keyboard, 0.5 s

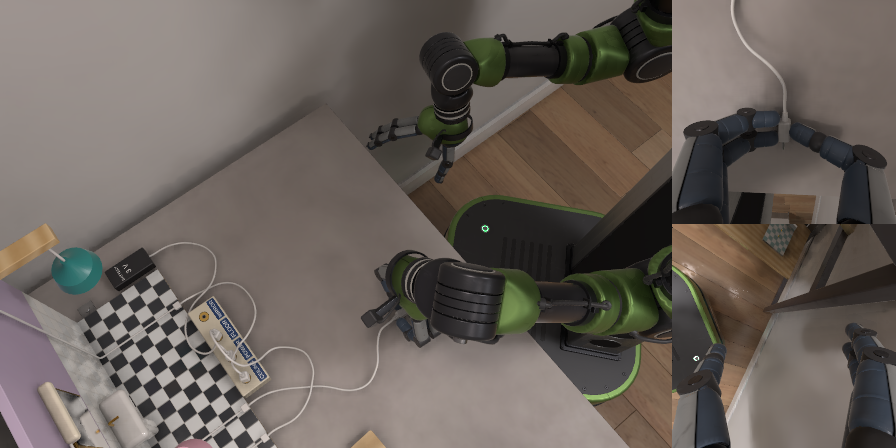R 118 1007 548, -46 88 -8, -85 -41 32, 126, tips 0 -75 146, 12 74 147, -12 74 147. L 83 884 220, -6 99 -8, -54 4 84, 9, tips 0 14 129, 12 -12 130, -12 -12 130. Camera 1684, -2 92 38, 100 2 0

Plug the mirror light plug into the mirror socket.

L> a39 r11 w4 k5 j8 x3
